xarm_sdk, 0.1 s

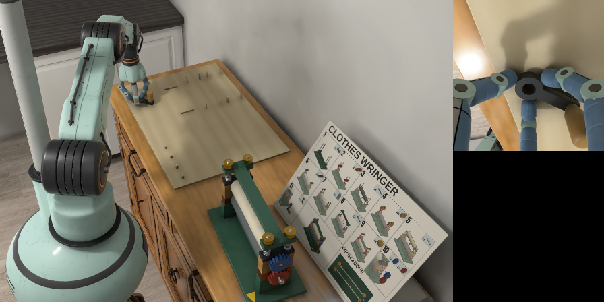R 291 607 23, 0 0 -100, 73 -68 0, 32, tips 0 -23 147, 21 12 147, -21 13 147. Base. Camera -54 -826 1061, 33 67 -67, 90 -44 1
arm.set_servo_cartesian([291.2, 606.6, 23.0, -180.0, 0.1, 47.1])
arm.set_gripper_position(189)
arm.move_thumb(0.0, -22.5, 146.9)
arm.move_index(20.9, 12.0, 146.7)
arm.move_middle(-21.3, 12.5, 146.8)
base.move(0.0, 0.0, 0.0)

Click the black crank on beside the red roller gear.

arm.set_servo_cartesian([290.9, 606.8, 20.8, -179.9, 0.1, 47.1])
arm.set_gripper_position(17)
arm.move_thumb(0.0, -5.5, 138.9)
arm.move_index(-0.1, 0.0, 135.7)
arm.move_middle(-0.3, 0.5, 135.8)
base.move(0.0, 0.1, 0.0)
